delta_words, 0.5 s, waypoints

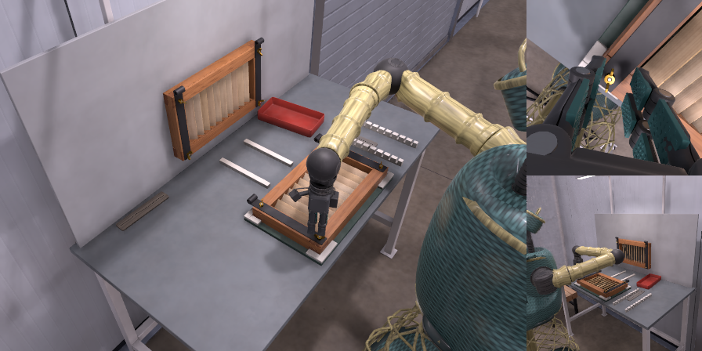R 155 1021 866, 1 100 -2, 23 2 97, 30. Base. Camera 1127, 0 69 72, 100 0 0

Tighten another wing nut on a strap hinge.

R right 10 down 3 near 8 tipaway 2 ccw 6 tipleft 1 B500500500
